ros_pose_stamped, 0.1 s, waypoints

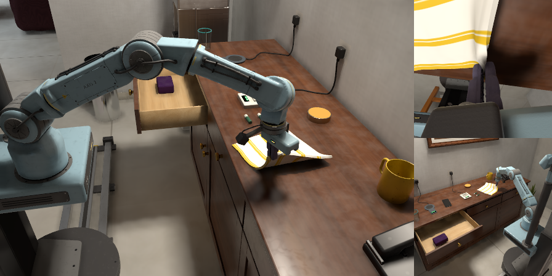R 720 -193 225, 9 3 -100, 37 -93 0, 3. Base. Camera 387 -910 815, 16 80 -57, 98 -19 1
pose: {position: {x: 0.7196, y: -0.1926, z: 0.2252}, orientation: {x: -0.981, y: -0.189, z: -0.048, w: 0.008}}
gripper: {position: 0.0034}
base: {forward: 0.0000, left: 0.0000, turn_left: 0.000}

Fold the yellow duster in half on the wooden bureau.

pose: {position: {x: 0.7058, y: -0.1593, z: 0.2452}, orientation: {x: -0.981, y: -0.189, z: -0.047, w: 0.010}}
gripper: {position: 0.0000}
base: {forward: 0.0000, left: 0.0001, turn_left: 0.000}
